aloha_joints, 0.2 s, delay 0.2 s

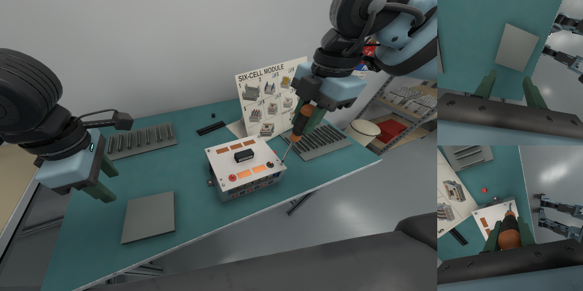R joints 137 53 -88 113 -70 104 -37, 429 -253 256, 0 -2 -100, -98 -17 1, 29. L joints 123 50 -79 128 105 -100 2, 371 195 192, -1 0 -100, -98 -21 1, 52. Torso joints 420. Base. Head -9 47. Camera 186 -12 477, 67 -10 -73, -15 -99 0
[2.150, 0.867, -1.384, 2.240, 1.835, -1.745, 0.043, 0.48, 2.393, 0.927, -1.532, 1.975, -1.225, 1.811, -0.654, 0.26, 0.420, 0.000, 0.000, 0.000, -0.151, 0.821]

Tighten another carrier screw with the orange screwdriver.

[2.150, 0.867, -1.383, 2.240, 1.835, -1.746, 0.043, 0.48, 2.318, 0.920, -1.439, 1.972, -1.252, 1.854, -1.565, 0.00, 0.420, 0.000, 0.000, 0.000, -0.151, 0.821]
